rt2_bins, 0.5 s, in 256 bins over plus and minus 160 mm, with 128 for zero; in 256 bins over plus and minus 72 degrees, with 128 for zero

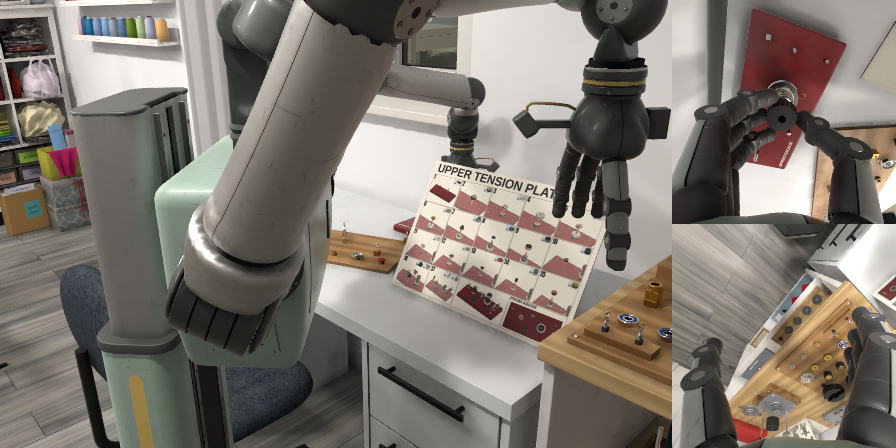R 467 -131 376, 0 0 -100, 0 100 0, 126, tips 0 -75 145, 23 74 147, 0 74 147, -23 74 147. L 391 726 100, 0 -1 -100, -50 -87 0, 27, tips 0 21 144, 23 -15 145, 0 -23 146, -23 -14 144. Base. Camera 260 -788 629, -12 93 -35, 99 11 -4

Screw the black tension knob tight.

0 128 128 128 128 128 128 0 128 128 128 128 128 128 128 128 128 128 128 128 128 128 127 128 128 43 232 128 128 129 128 129 128 128 129 128 128 129 128 128 128 128
